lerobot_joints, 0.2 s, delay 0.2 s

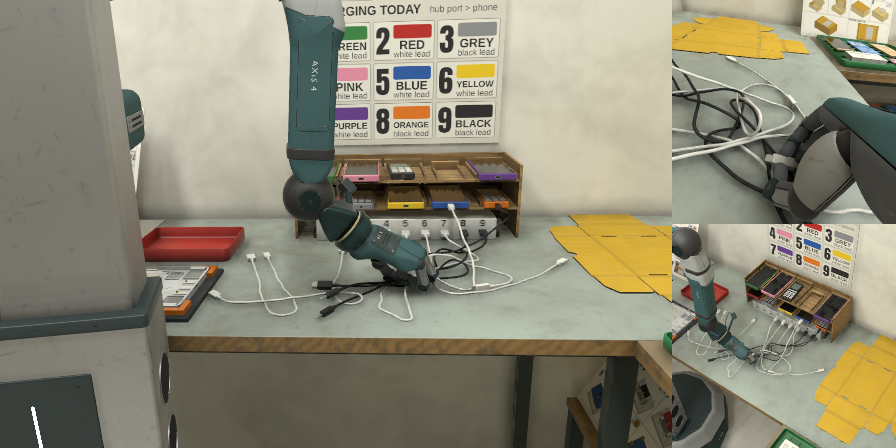R joints 92 68 117 -51 46, 74 -502 819, 42 -32 -85, -61 -79 0, 2, tips 18 33 106, 19 56 108, 6 44 74. Torso joints 766. Base. Camera -742 -263 1178, 95 -14 -29, -15 -99 -3
{"j1.pos": 92.4, "j2.pos": 67.6, "j3.pos": 116.8, "j4.pos": -51.5, "j5.pos": 46.2, "grip.pos": 2, "thumb_x.pos": 18.2, "thumb_y.pos": 33.3, "thumb_z.pos": 106.5, "index_x.pos": 18.6, "index_y.pos": 56.5, "index_z.pos": 108.0, "middle_x.pos": 6.5, "middle_y.pos": 43.8, "middle_z.pos": 73.8, "t1.pos": 766.1, "forward.pos": 0.0, "left.pos": 0.0, "turn_left.pos": 0.0}

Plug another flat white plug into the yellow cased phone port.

{"j1.pos": 92.4, "j2.pos": 67.7, "j3.pos": 116.7, "j4.pos": -51.6, "j5.pos": 46.2, "grip.pos": 0, "thumb_x.pos": 20.2, "thumb_y.pos": 54.3, "thumb_z.pos": 94.6, "index_x.pos": 22.6, "index_y.pos": 37.5, "index_z.pos": 95.0, "middle_x.pos": 6.5, "middle_y.pos": 43.9, "middle_z.pos": 68.6, "t1.pos": 766.0, "forward.pos": 0.0, "left.pos": 0.0, "turn_left.pos": 0.0}
